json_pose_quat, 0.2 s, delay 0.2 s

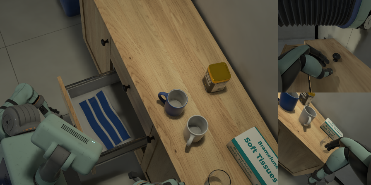R 469 -162 951, 0 0 -100, 100 0 0, 81, tips 13 -10 103, 18 89 104, 3 90 105. L 248 408 496, 64 0 -77, 0 100 0, 14, tips 13 -26 104, 17 -53 105, 3 -53 105. Camera 208 -305 2200, 23 36 -90, 91 -40 8
{"right": {"position": [0.469, -0.162, 0.951], "rotation": [0.001, -0.707, -0.707, 0.001], "gripper": 0.081, "thumb": [0.013, -0.010, 0.103], "index": [0.018, 0.089, 0.104], "middle": [0.003, 0.090, 0.105]}, "left": {"position": [0.248, 0.408, 0.496], "rotation": [0.342, -0.001, 0.940, 0.002], "gripper": 0.014, "thumb": [0.013, -0.026, 0.104], "index": [0.017, -0.053, 0.105], "middle": [0.003, -0.053, 0.105]}}

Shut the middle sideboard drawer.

{"left": {"position": [0.294, 0.408, 0.490], "index": [0.018, -0.053, 0.105], "middle": [0.004, -0.053, 0.105]}}
